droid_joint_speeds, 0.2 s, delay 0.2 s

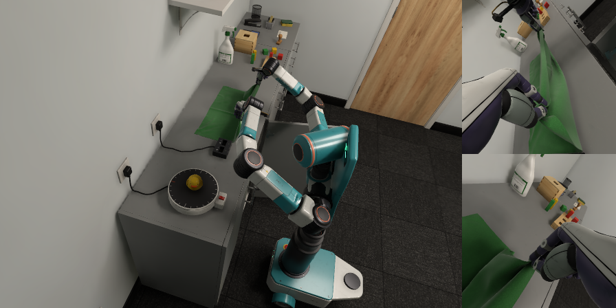R joints 87 79 -46 78 46 -97 61, 507 -676 982, 11 0 -99, 26 -96 3, 0, tips 14 45 121, 24 51 120, 6 54 123, -8 29 64, -17 31 57. L joints 123 -8 -87 75 90 -57 11, 512 -295 1007, 25 0 -97, -27 96 -7, 0, tips 15 -43 122, 22 -54 121, 4 -49 124, -12 -48 120, -27 -50 106. Torso joints 224. Camera 303 941 2086, 13 -66 -74, -95 -28 9

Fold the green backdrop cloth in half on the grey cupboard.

[0.16, -0.38, -0.03, -0.47, -0.27, 0.09, -0.14, 1.00, 0.000, 0.000, 0.000, 0.000, 0.000, 0.000, 0.000, 0.000, 0.000, 0.000, 0.000, 0.000, 0.000, 0.000, 0.000, -0.10, -0.07, -0.01, -0.33, -0.10, 0.08, -0.22, 0.99, 0.000, 0.000, 0.000, 0.000, 0.000, 0.000, 0.000, 0.000, 0.000, 0.000, 0.000, 0.000, 0.000, 0.000, 0.000, 0.000]
